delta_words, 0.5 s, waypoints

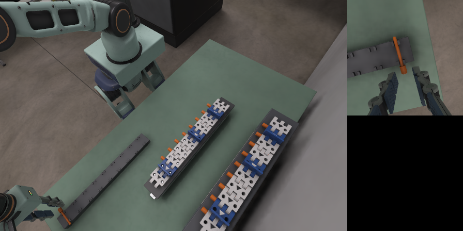R -454 647 7, 0 100 0, -66 0 -76, 30. Base. Camera 708, -7 88 47, 100 8 0

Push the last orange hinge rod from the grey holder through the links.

R right 2 down 19 tipaway 0 close 30 B500500500
